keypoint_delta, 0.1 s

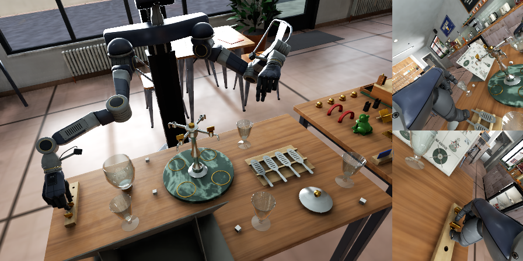R -571 728 553, 2 100 -8, 27 -9 -96, 13, tips 15 27 124, 16 66 125, 6 43 74, -10 41 66, -21 40 59. L 204 483 807, -23 86 -45, 40 50 77, 48, tips 15 -4 124, 15 -89 125, 6 -43 74, -10 -40 66, -21 -39 59. Base. Camera 765, -6 61 79, 99 10 0

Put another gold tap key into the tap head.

R501500500501500496498500504t500502500i500498500m500500500r500500500l500500500 L500500500499498497502502504t500500500m500500500r500500500l500500500
